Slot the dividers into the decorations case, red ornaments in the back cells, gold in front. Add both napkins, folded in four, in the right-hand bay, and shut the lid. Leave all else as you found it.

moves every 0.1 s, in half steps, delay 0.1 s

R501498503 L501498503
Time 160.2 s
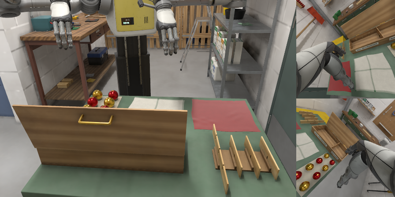C528 R421553478500600500521500402104t509490633i525612635m507613635r489613631e338522536 L514563480500600500480500598104t509510633i525388635m507387635r489387631e596520528

B502503497
B508512488
B517523475
B525533464
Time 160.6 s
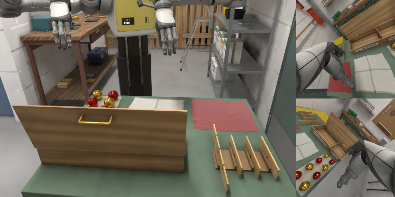C528 R420553478501600500517500401104t509490633i525612635m507613635r489613631e340522539 L513563477501600500483500599104t509510633i525388635m507387635r489387631e598520522

B532541456
B537547449
L501498503 B539550445
B539550445
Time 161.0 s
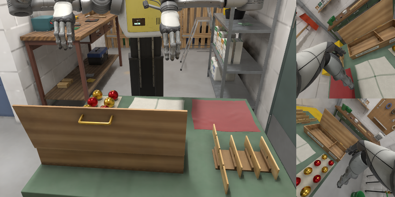C528 R424553475500600500503500400104t509490633i525612635m507613635r489613631e352522548 L516563461500600500497500600104t509510633i525388635m507387635r489387631e605520495

B536547449
B532541455
B525533464
B517523476
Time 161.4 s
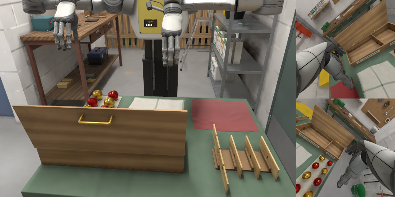C528 R426553473500600500491500400104t509490633i525612635m507613635r489613631e361522554 L515563448500600500509500600104t509510633i525388635m507387635r489387631e607520473

B508511488
hold
hold
hold
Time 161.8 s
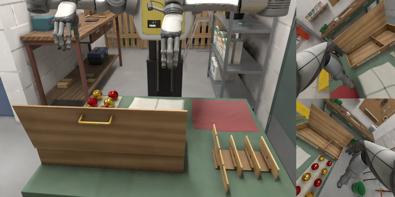C528 R425553474500600500488500401104t509490633i525612635m507613635r489613631e365522556 L514563446500600500513500599104t509510633i525388635m507387635r489387631e607520464

hold
hold
hold
hold
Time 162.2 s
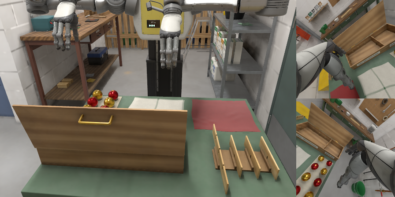C528 R425553473500600500488500401104t509490633i525612635m507613635r489613631e365522556 L514563445500600500512500599104t509510633i525388635m507387635r489387631e607520464

hold
hold
hold
hold
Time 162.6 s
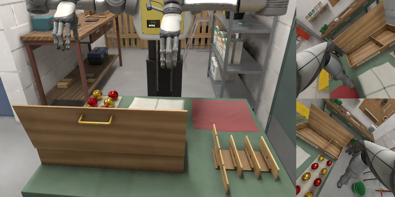C528 R425553473500600500488500401104t509490633i525612635m507613635r489613631e365522556 L514563445500600500513500599104t509510633i525388635m507387635r489387631e607520464

Lr500505501
Lr499529498
Li501500500r499563474
Lr501562447
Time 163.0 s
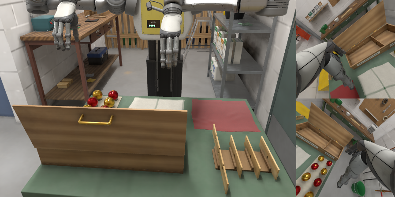C528 R425553473500600500488500401104t509490633i525612635m507613635r489613631e365522556 L514563445500600500512500599104t509510633i525388635m507387635r485420628e607520464

Lr504536447
Lr503509468
Lr499501488
Lr500500494
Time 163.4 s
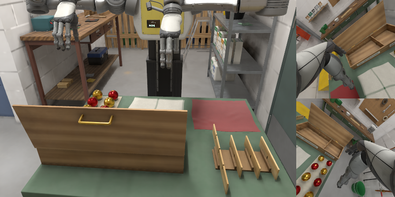C528 R425553473500600500488500401104t509490633i525612635m507613635r489613631e365522556 L514563445500600500512500599104t509510633i526388635m507387635r489457576e607520464

L504500500500502500500t500498501i500502501m500502500
L511508492500510500500
L520516481500520500500t501496501i500503501m500503500
L529524472499528502500t500498500i500499499m500501500
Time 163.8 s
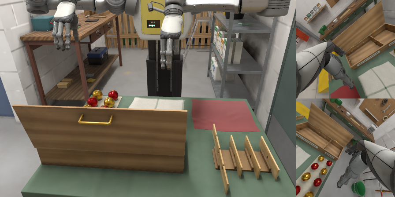C528 R425553473501600500488500401104t509490633i525612635m507613635r489613631e365522556 L516565443501600500520499598102t509508634i526391636m507389635r489456571e611522466

L534526467499534502500t500488503i500504501m500506501r500500498
L536530466499536502500t500501500i500499499m500502500r500500501
L534530466499536502500t500499500i500500499m500505500r500500501
L533530465499536502500t500503498i500501498m500504499
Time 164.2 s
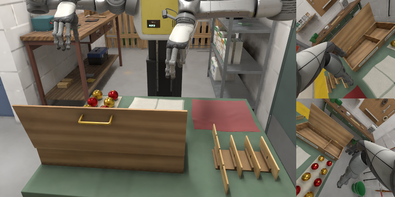C528 R425553473500600500488500401104t509490633i525612635m507613635r489613631e365522556 L522571436501600500543500590094t510504635i525396637m506393636r489456571e622525471

L533530465500536500500t501496499i500504498
L534532466500536500500t501493499m500505500
L534530466499536502500t501496500i500505499m500506500
L534530466499536502500t501495500e525496517
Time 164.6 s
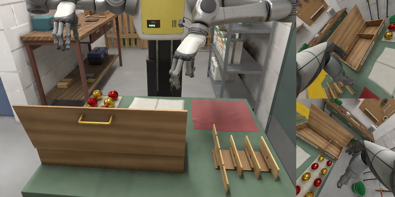C528 R425553473500600500488500401104t509490633i525612635m507613635r489613631e365522556 L529578428501600500565499576082t511498634i525400635m506400635r489456572e630527476

L534530466499536502500t501495500i500506500m500505500
L533530465501534503500i500505500m500505500
L533528465501534503500t501495500i500505500m500505500
L533528465499536502500t501495500i500504500m500505500
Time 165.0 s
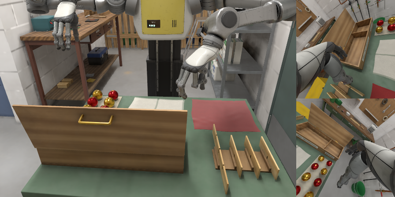C528 R425553473500600500488500401104t509490633i525612635m507613635r489613631e365522556 L534584421500600501581499559072t511494634i525406635m506405635r489456572e633526477

L534530466498536499500t501495500i500505500m500505500
L534530466498534499500t501495500i500505500m500505500
L533528465500534500500t501495500i500505500m500505500
L533528465500536500500t501495500i500505500m500505500
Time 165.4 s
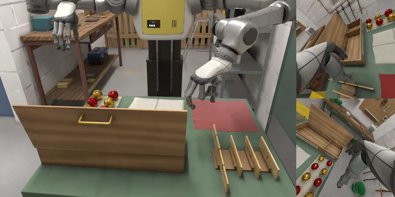C528 R425553473500600500488500401104t509490633i525612635m507613635r489613631e365522556 L542592412500600500594500533059t512487634i525413635m506412635r489456572e631527476

L533528465500536500500t501496500i500505500m500505500
L532530466500536500500t501496500i500505500m500505500
L532530466498536499500t501496500i500505500m500505500
L533530465498536499500t501496500i500505500m500505500
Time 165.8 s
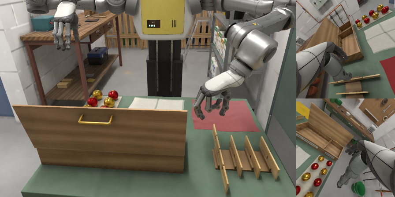C528 R425553473500600500488500401104t509490633i525612635m507613635r489613631e365522556 L548598404500600500600500508047t513482634i525419635m506418635r489456572e625533473

L529528467498532499500t501496500i500504500m500505500
L522520477500526500500t501497500
L515512487500516500500t501496500
L509504495499508497500
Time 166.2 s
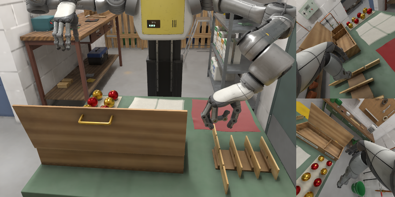C528 R425553473500600500488500401104t509490633i525612635m507613635r489613631e365522556 L553603399499600500599501490039t514479634i525423635m506423635r489456572e618537470

L504500500499502497500t500496500i500503500m500502500r500500499
Lt500501500i501500500m501500500r500501500
L501498503t500501500
L501504503t500494499i500503499m500503499r500500499
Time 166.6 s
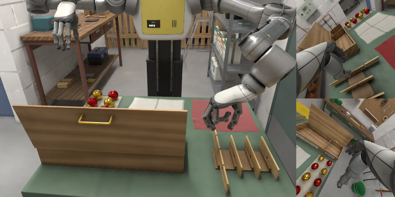C528 R425553473500600500488500401104t509490633i525612635m507613635r489613631e365522556 L553603399500600500599500488037t514477634i526424635m507424635r489457571e616538469

L502516501t500498500i500501500m500501500r500499500e488502497
L500532500t500497500i500502500m500502500
L499548497t500495500i499503500m500503500r500500499
L500560500t500502500i500500501m500500501r500501500
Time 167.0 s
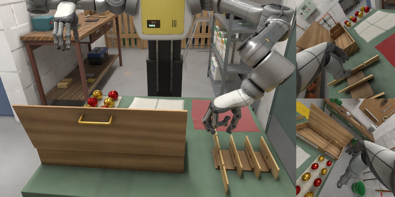C528 R425553473500600500488500401104t509490633i525612635m507613635r489613631e365522556 L553610398500600500599500488030t515472634i526426635m507426635r489456571e613540469

L500562500t500499500i500502500m500502500
L501558503i501500500m499500500r500500501
L502544501t501487498i499507498m500506498r500499499
L501526503t500500501i500502500m500502500r500499500
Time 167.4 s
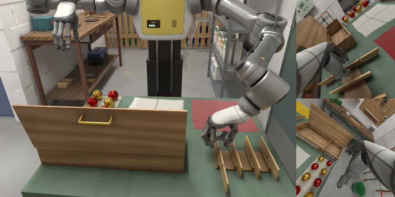C528 R425553473500600500488500401104t509490633i525612635m507613635r489613631e365522556 L553622398500600500599500488026t515470633i526428635m506428635r489457571e609547469

L501510503t500499501
Lt500491498i499505499m500505499r500500499
Lt500501500i500499500m500499500r500501501
Lt500500501i500501500m500501500
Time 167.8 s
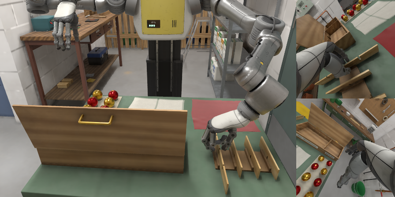C528 R425553473500600500488500401104t509490633i525612635m507613635r489613631e365522556 L553624398500600500599500488014t516463633i525433634m507433634r489456570e609548469

Lt500501501i501501501m500502501r500500501
hold
Lt501495500i500504500m500504500
Lt501496500i500505500m500504500
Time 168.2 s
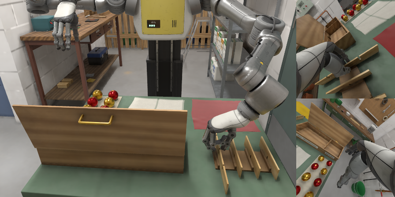C528 R425553473500600500488500401104t509490633i525612635m507613635r489613631e365522556 L553623397500600500599500488014t516464634i526434635m507434635r489456571e609548469

Li500505500m500504500
Lt501496500i500505500m500504500
Li500505500m500504500
Lt501497500i500505500m500504500
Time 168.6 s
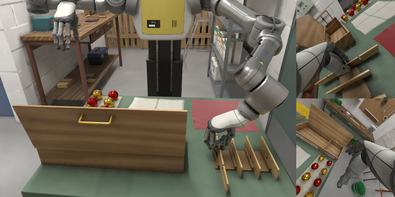C528 R425553473500600500488500401104t509490633i525612635m507613635r489613631e365522556 L553623397500600500599500488004t517460634i526440635m507439635r489456571e609548469

Lt501496500i500505500m500504500
Lt500501500i500501500m500505500
Lt501488496i498506498m499505498r500500499
Lt503472487i496513494m499511493r500500497
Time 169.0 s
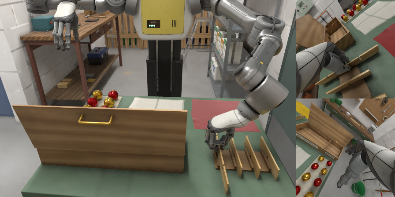C528 R425553473500600500488500401104t509490633i525612635m507613635r489613631e365522556 L553623397500600500599500488001t517460634i526443636m507443636r489456571e609548469

Lt506458477i495519490m498517489
Lt505460478i495520490m499517489r500500497
Lt505461478m498518489r500500497
Lt505462478r500500497
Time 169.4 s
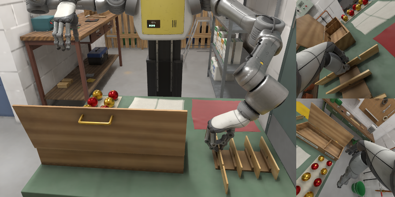C528 R425553473500600500488500401104t509490633i525612635m507613635r489613631e365522556 L553623397500600500599500488000t517457633i527443635m506443635r489456567e609548469

Lt505461478i494520490r500500497
Lt505462479r500499497
L505496504t505462479r500499497
Lt505462479r500499497
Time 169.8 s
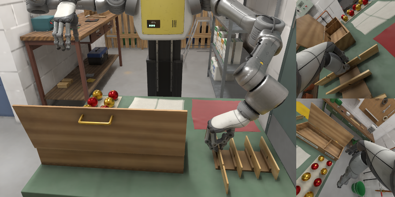C528 R425553473500600500488500401104t509490633i525612635m507613635r489613631e365522556 L553623398500600500599500488000t517456633i525443635m506443635r489455563e609548469

Lt504462479r500499497
Lt504462479
Lt504462479r500499499
L501496503t504462479r500499499
L501484503t504462479
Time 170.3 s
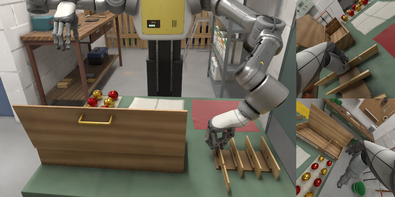C528 R425553473500600500488500401104t509490633i525612635m507613635r489613631e365522556 L553623398500600500599500488000t517456633i525443635m506443635r489454561e609548469

L503468504t504462479
L503448504t504462479e509470495
L503432504t504462479e512460494
L501426503t504462479i495521489
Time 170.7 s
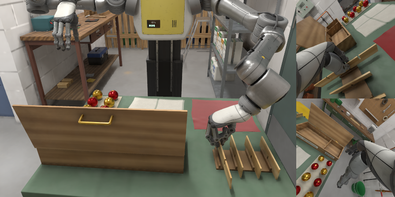C528 R425553473500600500488500401104t509490633i525612635m507613635r489613631e365522556 L553618398500600500599500488000t517456633i525443635m506443635r489454560e612545469

L501426503t503462479
L496434505500496500500t503462479
L491446505500492500500t503462479i494520490
L481466507500482500500t503462479
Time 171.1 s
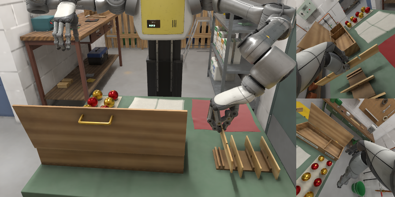C528 R425553473500600500488500401104t509490633i525612635m507613635r489613631e365522556 L552601398500600499599500490000t517457633i527443635m506443635r489454560e616536469

L470480508500474500500t503462479e510484503
L464492509500468500500t503462479e510486503
L463496509499466502500t503462479e511488505
L460498510499464502500t503462479
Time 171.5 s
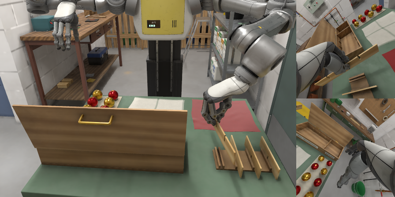C528 R425553473500600500488500401104t509490633i525612635m507613635r489613631e365522556 L546598399501600500600499509000t517457633i526443635m506443635r489454560e620532470

L462498510499464502500t503462479
L462498510499464502500t503462479i494521490
L462498510499466502500t503462479
L459498511499466502500t503462479
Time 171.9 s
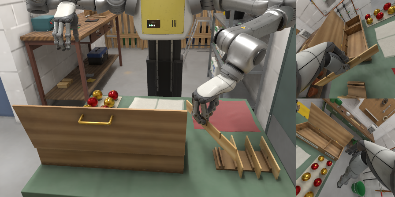C528 R425553473500600500488500401104t509490633i525612635m507613635r489613631e365522556 L538598401501600500594499535000t517456633i526443635m506443635r489454560e620529470

L459500511499464502500t503462479
L459500511498464499500t503462479e484498492
L462500510498466499500t502463479i495521489e478506490
L458498509499466502500t502463479e478516491
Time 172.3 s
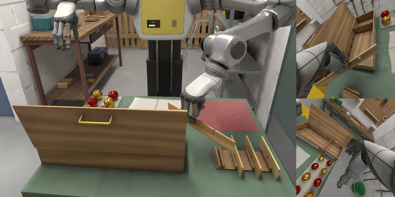C528 R425554473500600500488500401104t509490633i525612635m507613635r489613631e365522556 L529598402501600500582499557000t517456633i526443636m506443635r489454560e618529469

L454498509499464502500t502463479
L446500510499464502500t502463479i496522489
L438500508499464502500t502463479
L433500505500464500500t502463480
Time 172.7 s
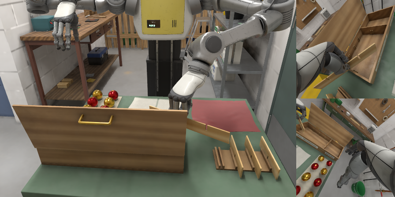C528 R425553473500600500488500401104t509490633i525612635m507613635r489613631e365522556 L518598404500600500565500576000t518456633i524442636m506443634r489454560e610534466

L431500505498464499500t502463480
L430500506498464499500t501463480
L430502506498466499500t501463480e417518484
L430500506500466500500t501463480e411512486
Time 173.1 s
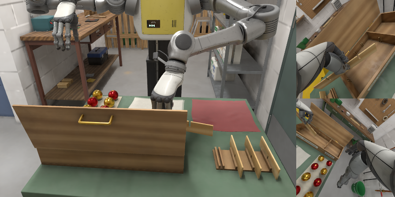C528 R425553473500600500488500401104t509490633i525612635m507613635r489613631e365522556 L505598404500600500546500589000t517456633i524442636m506443634r489454560e599539464

L430500506500464500500t501463480e407512491
L430502506498466499500t501463480e402516495
L432506507498470499500t501463480e404516500
L448514506498480499500t501463480e425514504
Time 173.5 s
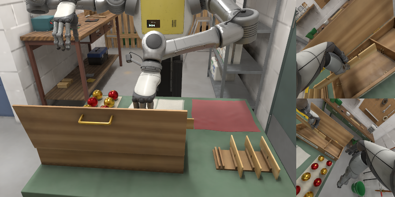C528 R425553473500600500488500401104t509490633i525612635m507613635r489613631e365522556 L490599405500600500522500597000t517456633i524442636m506443634r489454560e581541462

L467518504t500463480
L488512503t500463480
L498504504t500463480
Lt500463480
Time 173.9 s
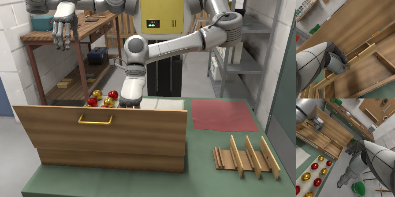C528 R425553473500600500488500401104t509490633i525612635m507613635r489613631e365522556 L482602406500600500514500599000t517456633i524442636m506443634r489454560e570543462

Lt500463480
Lt500463480
L504500502497502501500t499463480
L505504503494504504500t499463480
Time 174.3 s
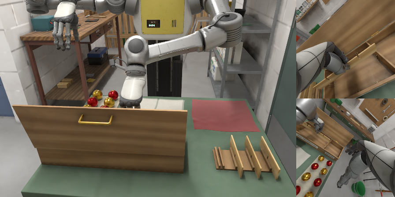C528 R425553473500600500488500401104t509490633i525612635m507613635r489613631e365522556 L482602406500600499514500599000t517456633i524442636m506443634r489454560e570544462

L508508502491506505500t499464480
L508510502488508506500t499464480
L506508501488508506500t499464480
L505506503491506505500t499464480i496522489
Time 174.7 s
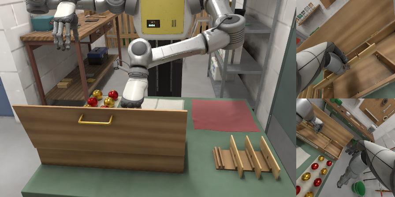C528 R425553473500600500488500401104t509490633i525612635m507613635r489613631e365522556 L482604405497600493518508598000t517456633i524442636m506443634r489454560e575547463

L505504503496504503500t498464480
Lt498464480
Lt498464480
Lt498464480
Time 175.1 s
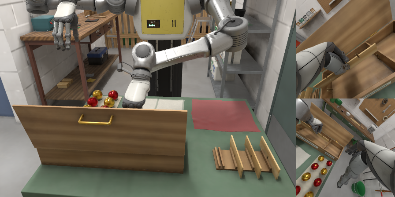C528 R425553473500600500488500401104t509490633i525612635m507613635r489613631e365522556 L483605405495599490521510597000t517456633i525443635m506443634r489454560e576548463

Lt498464480
Lt498464480
L502502501t498464480
L502508501t498464480
L503510504500498500500t497464480
L503508504t497464480
L503506504t497464480
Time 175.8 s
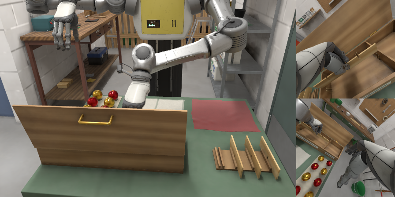C528 R425553473500600500488500401104t509490633i525612635m507613635r489613631e365522556 L483607405495599490520510597000t517456633i525443635m506443634r489454560e576549463

Lt497464480
L504500502t497464480
Lt497464480
Lt497464480
Lt497464480
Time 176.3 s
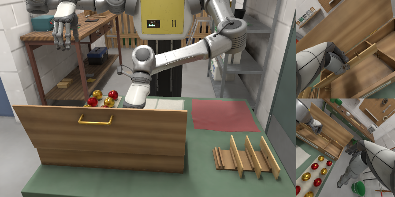C528 R425553473500600500488500401104t509490633i525612635m507613635r489613631e365522556 L483608405495599490520510597000t517456633i525443635m506443634r489454560e576550464

L502502501501498498500t497464480
L502508501t496464480
L501512503501498498500t496464480
L503512504t496464480
L503510504t496464480
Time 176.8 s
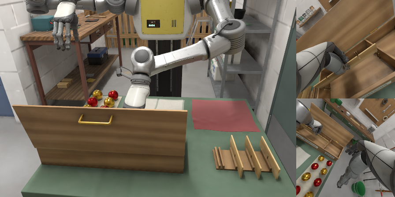C528 R425553473500600500488500401104t509490633i525612635m507613635r489613631e365522556 L483610405497600491519509598000t517457633i525443635m506443634r489454560e574551464

L502510501t496464480
L502512501t496464481m499517490
L504512502t496464481e493504501
L504506502t496464480e494500499
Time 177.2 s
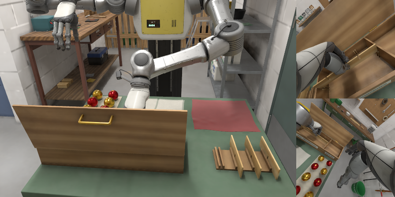C528 R425553473500600500488500401104t509490633i525612635m507613635r489613631e365522556 L483613405497600491519509598000t517457633i525443635m507443634r489454560e574552464

Lt495464480
Lt495464480
Lt495464480
L501498503t495464480
L501502503t495464481
